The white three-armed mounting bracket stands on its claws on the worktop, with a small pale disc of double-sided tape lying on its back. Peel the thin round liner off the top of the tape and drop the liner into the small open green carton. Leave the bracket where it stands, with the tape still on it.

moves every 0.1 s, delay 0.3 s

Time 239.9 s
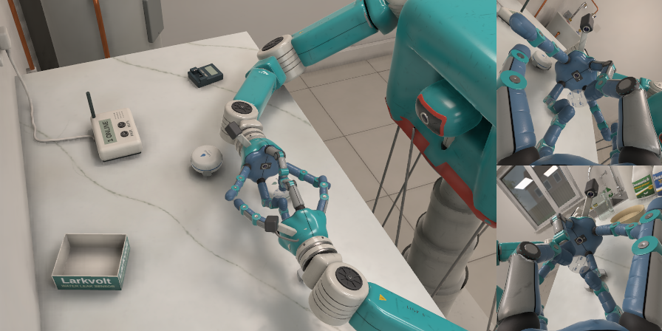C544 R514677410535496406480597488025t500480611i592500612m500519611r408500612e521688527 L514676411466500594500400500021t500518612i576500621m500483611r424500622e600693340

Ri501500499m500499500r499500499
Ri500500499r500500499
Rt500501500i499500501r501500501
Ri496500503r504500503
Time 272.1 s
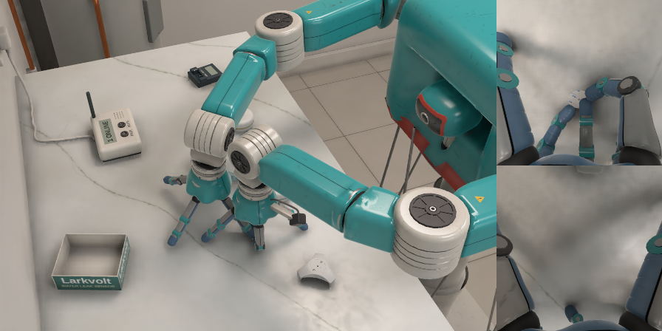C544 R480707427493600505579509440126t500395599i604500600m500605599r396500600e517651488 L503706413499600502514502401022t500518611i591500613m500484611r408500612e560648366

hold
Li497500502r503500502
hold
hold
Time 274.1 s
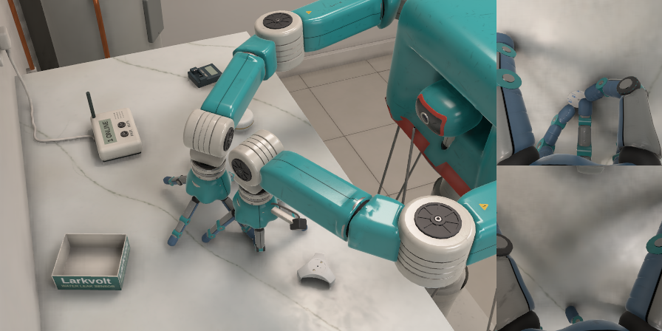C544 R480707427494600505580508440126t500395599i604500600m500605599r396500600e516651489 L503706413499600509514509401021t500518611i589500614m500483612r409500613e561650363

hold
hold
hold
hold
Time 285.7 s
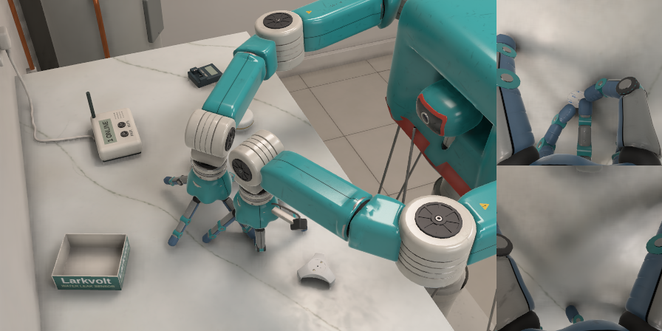C544 R480707427493600504580508440126t500395599i604500600m500605599r396500600e516651489 L503706413499600509513509401020t500517611i588500615m500484612r409500613e561649363

Rm500499501
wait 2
L500500500501500501500t500495497m500509494
L500500500502500501500t500496498m500508495
L500500500503500500500m500507496
Lt500497498m500506496
L500500500502500501500t500497499
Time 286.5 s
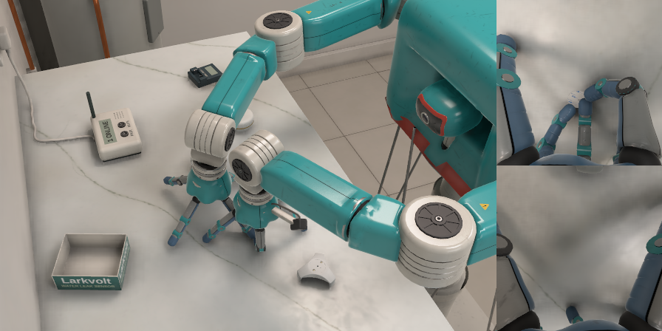C544 R480708427493600505580508440126t500395599i604500600m500605598r396500600e516651489 L503706413499600509513509401020t500517611i588500615m500484612r409500613e561650362

L500500500503500501500t500498499i495500503m500505497
L500500500503500500500i496500503
L500500500503500500500i497500502
Li498500502r504500503
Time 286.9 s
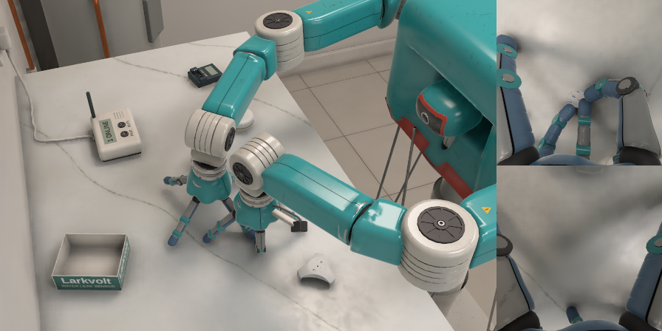C544 R480708427493600505580508440126t500395599i604500600m500605598r396500600e516651489 L503706412498599512513512402020t500517611i588500615m500484612r409500613e562650361

L500500500502500501500i499500501
Rm500498502 Lr503500502
Rm500498503 Li499500500m500504497
L500500500501500500500i499500500r502500501
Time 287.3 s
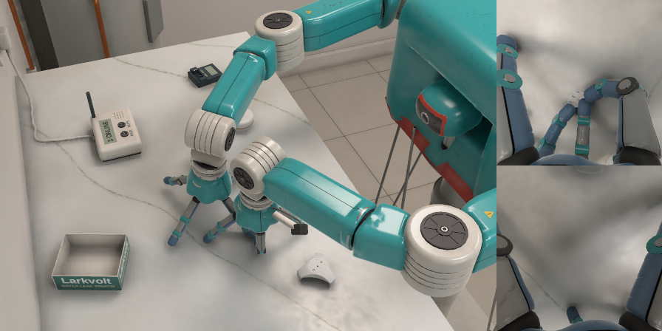C544 R480708427493600505579508440126t500395599i604500600m500605598r396500600e516651489 L503706412498599516513516402020t500517611i588500615m500484613r410500613e562651360

Lr503500502
Lm500505497
Lr503500502
hold
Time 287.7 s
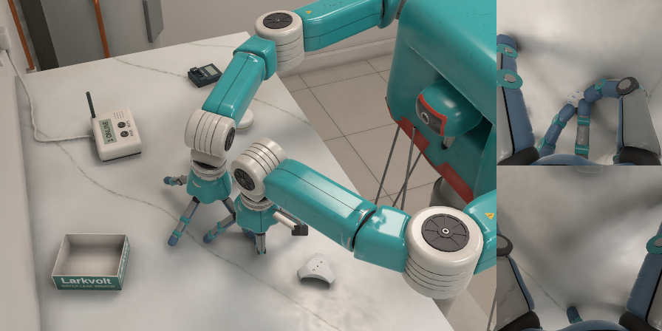C544 R480707427493600504580508440126t500395599i604500600m500605599r396500600e516651489 L503706412498599517513517402020t500516610i588500615m500484613r410500613e563651359

hold
L500500501501500500500
L500500501502500500500
Rm500499501 L500500500503500500500
L500499500503500501500
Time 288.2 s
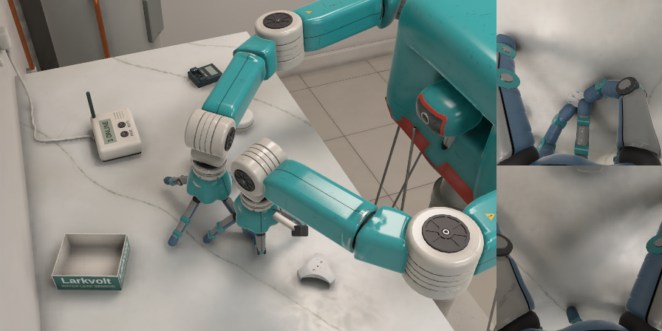C544 R480707427493600504580508440126t500395599i604500600m500605599r396500600e516651489 L503706412498599517513517402019t500516610i588500614m500484613r410500613e563651359

L500499501503500501500
L500500501503500500500
L500500501503500500500
L500500501503500500500
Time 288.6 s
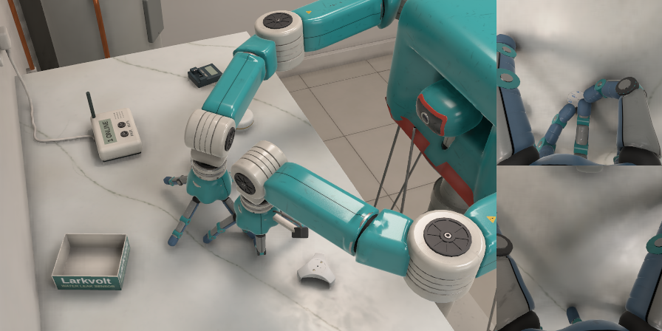C544 R480708427493600504579508440126t500395599i604500600m500605598r396500600e516651489 L503706412497598520513520403019t500516610i588500614m500484613r410500613e563652358

L500500501504500501500
hold
hold
L500501501502500500500
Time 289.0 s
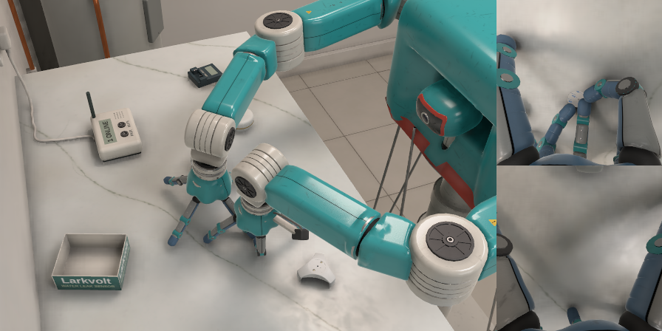C544 R480707427493600505579508440126t500395599i604500600m500605598r396500600e516651489 L503706412497597522513523404019t500516610i588500615m500484613r411500614e564652357

hold
Rm500498502
Rm500498503
hold
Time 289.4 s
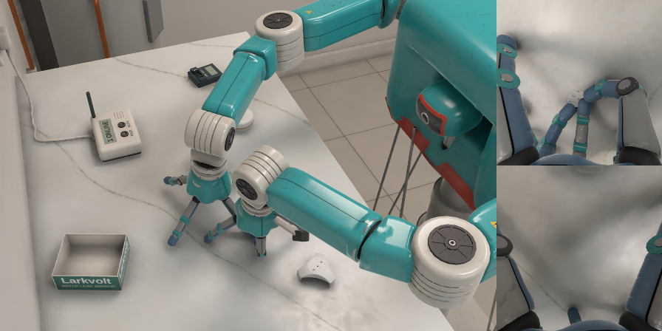C544 R480707427493600504579508440126t500395599i604500600m500605598r396500600e516651489 L503705412496597524514524404019t500516610i587500615m500484613r411500614e564653357

hold
hold
hold
hold
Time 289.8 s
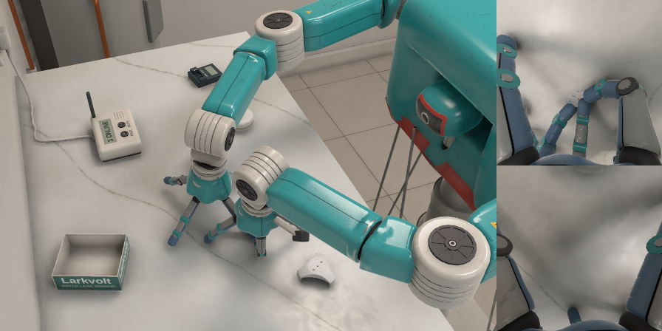C544 R480707427493600504579508440126t500395599i604500600m500605599r396500600e516651489 L503705412496597524514525404018t500516610i587500615m500484613r411500614e564653357

R500504501
R500504501503500504500
hold
hold
hold
